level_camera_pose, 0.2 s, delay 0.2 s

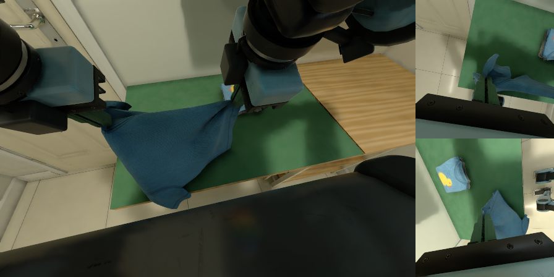R 57 186 201, -7 94 34, 18 34 -92, 2. L -185 186 152, -6 94 33, 98 0 20, 3. Base. Camera 430, 0 85 52, 100 0 0
R514547300493594534518534408002 L454547288494594533598500520003 B500500500

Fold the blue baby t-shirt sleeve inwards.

R509548299493594534518535408000 L448548288494594533598500519002
